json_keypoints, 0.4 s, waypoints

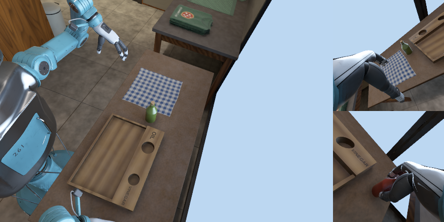R 534 -209 60, 0 0 -100, 100 0 0, 37, tips 15 20 124, 21 71 125, 4 72 125. L 337 424 255, 0 0 -100, -100 0 0, 96, tips 15 12 123, 21 -106 124, 4 -106 125. Base. Camera 618 -215 827, 2 58 -82, 97 18 15
{"right": {"points": [533.9, -209.4, 180.0, 505.5, -209.4, 60.0, 562.3, -209.4, 59.9], "thumb": [15.1, 19.7, 124.3], "index": [21.2, 71.5, 125.4], "middle": [4.2, 71.5, 125.0]}, "left": {"points": [336.6, 424.4, 374.8, 278.5, 424.4, 254.8, 394.5, 424.4, 254.8], "thumb": [15.1, 12.0, 123.1], "index": [21.2, -105.6, 124.2], "middle": [4.1, -106.2, 125.3]}, "base": [0.0, 0.0, 0.000]}

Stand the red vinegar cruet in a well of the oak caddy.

{"right": {"points": [533.9, -209.3, 187.0, 512.9, -209.4, 67.0, 554.9, -209.4, 67.0], "thumb": [16.0, 33.8, 121.4], "index": [20.4, 60.5, 123.4], "middle": [4.4, 65.9, 123.4]}, "left": {"points": [336.4, 424.4, 374.8, 278.4, 424.4, 254.8, 394.4, 424.4, 254.8]}}
